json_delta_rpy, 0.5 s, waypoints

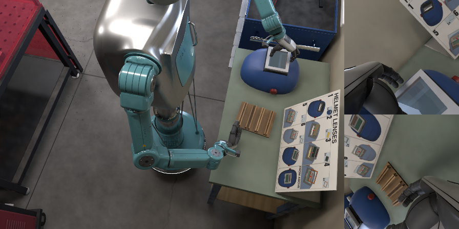R 372 -126 998, 19 98 7, 27 2 -96, 50, tips 15 14 125, 21 80 125, 4 79 125. L 519 265 1015, -3 0 -100, -100 5 3, 79, tips 15 0 125, 21 -94 125, 4 -94 125. Base. Camera 275 -651 2244, -15 38 -91, 97 24 -6

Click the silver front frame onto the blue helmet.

{"right": {"position": {"x": 0.2, "y": -0.2, "z": -0.2}, "thumb": {"thumb_x": 0.1, "thumb_y": 0.1, "thumb_z": 0.0}, "index": {"index_x": 0.0, "index_y": -0.2, "index_z": 0.0}, "middle": {"middle_x": 0.1, "middle_y": 0.4, "middle_z": 0.1}}, "left": {"position": {"x": -8.9, "y": -0.7, "z": -4.2}, "rotation": {"roll": -0.2, "pitch": -2.4, "yaw": 0.8}, "grip": 0.82, "thumb": {"thumb_x": 0.1, "thumb_y": -0.1, "thumb_z": 0.0}, "index": {"index_x": -0.1, "index_y": 0.2, "index_z": -0.1}, "middle": {"middle_x": 0.1, "middle_y": -0.2, "middle_z": 0.0}}, "base": {"forward": 0.0, "left": -0.1, "turn_left": 0.0}}
